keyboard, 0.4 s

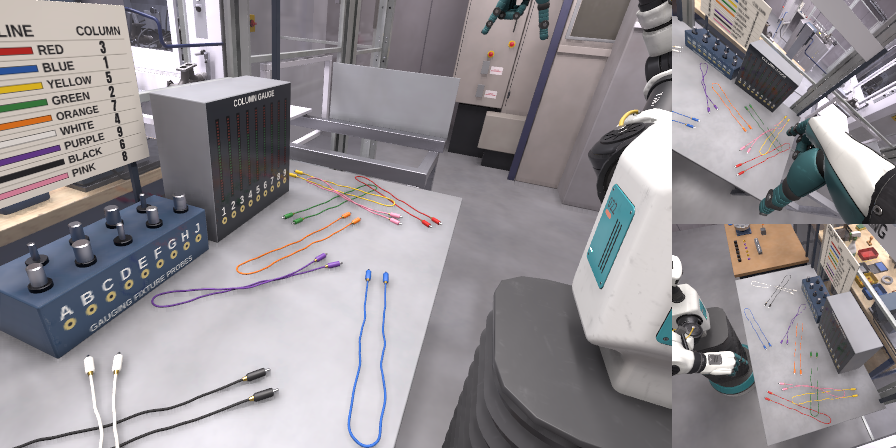R 382 1 903, 0 100 0, -94 0 35, 72, tips 15 -12 123, 16 105 124, 6 44 74, -10 40 66, -21 39 60. Base. Camera 515, 4 48 87, 100 -8 0

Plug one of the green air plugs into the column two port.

> a3 x1 B 53 -1 3.5
